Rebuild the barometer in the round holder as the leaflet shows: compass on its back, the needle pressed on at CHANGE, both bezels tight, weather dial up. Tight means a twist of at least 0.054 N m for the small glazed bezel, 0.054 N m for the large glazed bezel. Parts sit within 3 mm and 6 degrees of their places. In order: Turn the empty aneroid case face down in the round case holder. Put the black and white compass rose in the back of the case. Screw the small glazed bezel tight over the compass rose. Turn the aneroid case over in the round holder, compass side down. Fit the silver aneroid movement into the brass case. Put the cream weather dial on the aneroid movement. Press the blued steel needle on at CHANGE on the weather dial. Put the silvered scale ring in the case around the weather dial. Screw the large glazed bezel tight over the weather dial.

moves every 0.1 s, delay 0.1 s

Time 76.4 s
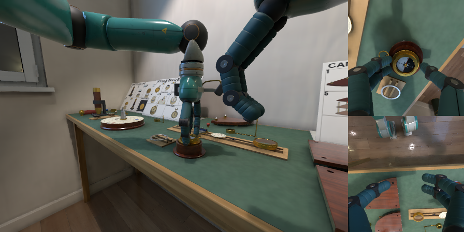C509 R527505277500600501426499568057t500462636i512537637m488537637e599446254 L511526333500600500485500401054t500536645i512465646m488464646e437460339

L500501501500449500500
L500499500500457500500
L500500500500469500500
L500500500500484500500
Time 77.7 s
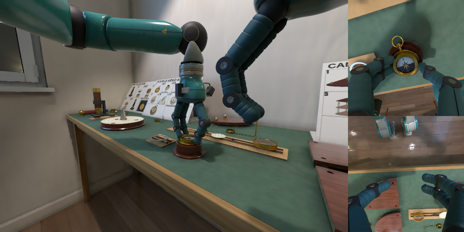C509 R527505277500600501426500568057t500462636i512537637m488537637e599446254 L511527333500600500550500414044t500531646i512470647m488470646e437460339

L500500500500502500500t500499500i500501500m500500501
L500501500500511500500t500493498i500504499m500503499
L500501500500523500500t500487497i500507498m500506498
L500501500500536500500t500485496i500510498m500509498e500498501
L500501499500547500500
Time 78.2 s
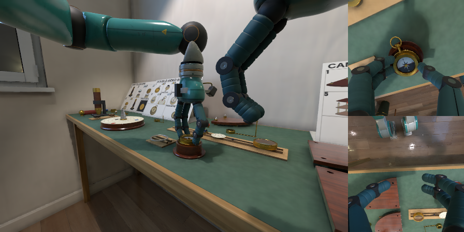C509 R527505277500600501426500568057t500462636i512537637m488537637e599446254 L510527333500600500529500404043t500530645i512471646m488470646e437460339

L500501499499552500500i500511498m500510498
L500501500499553500500i500512497
L500501500499553500500t500488497e499500500
L501502499499551500500
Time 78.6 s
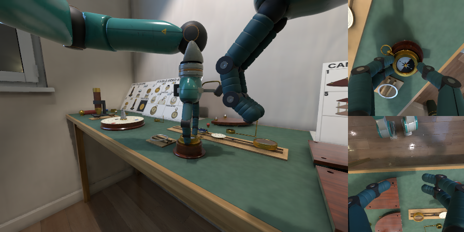C509 R527505277500600501426500568057t500462636i512537637m488537637e599446254 L510526334500600500455500411042t500529645i512470647m488470647e437460339

L501502498499542500500
L501502499499531500500
L500501499500518500500
hold
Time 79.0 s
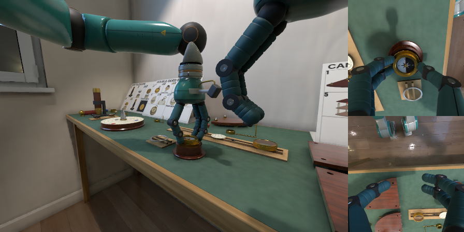C509 R527504280500600500425500567057t500462636i512537637m488537637e598444258 L509525337500600500416500446042t500530645i512471646m488470646e435459342

hold
Lt500490498i500509498m500508498
Lt500497500i500503500m500503500
Lt500501500i500499500m500499500
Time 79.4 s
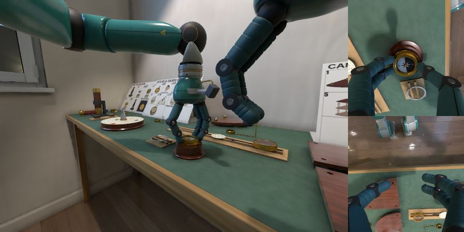C509 R527503280500600500425500567057t500462636i512537637m488537637e598444258 L509525337500600501415500448042t500530645i512470646m488470646e435459342

Lt500502500i500498500m500497500
Lt500503500i500496500m500496500
L501501499t500504500i500495500m500494500
L501501499499500500500t500506500i500494500m500491501
